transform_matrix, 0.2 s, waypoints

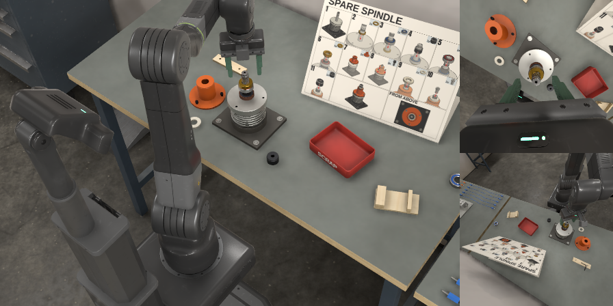R 464 127 210, 0 -1 -100, 66 -75 0, 66. Base. Camera -405 -671 1349, 43 45 -78, 64 -77 -9
matrix: 0.755 0.656 -0.004 0.464 0.656 -0.755 -0.006 0.127 -0.007 0.002 -1.000 0.210; gripper: 0.066
base: 0.000 0.000 0.000

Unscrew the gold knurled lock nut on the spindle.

matrix: 0.757 0.654 -0.004 0.464 0.654 -0.757 -0.004 0.127 -0.005 0.000 -1.000 0.182
